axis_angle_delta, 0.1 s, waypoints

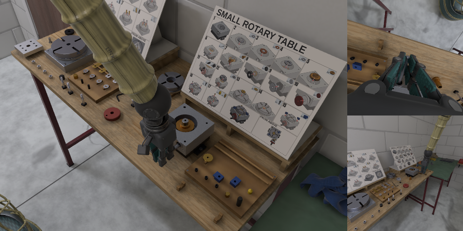R 579 -568 930, 12 -1 -99, 8 100 0, 11. Base. Camera 181 -946 1650, 53 45 -71, 65 -76 0

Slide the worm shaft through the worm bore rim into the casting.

position: 0.6 0.0 0.1; rotation: 0.04 -0.99 -0.10 0.4; gripper: 0.0
base: 0.0 0.0 0.1
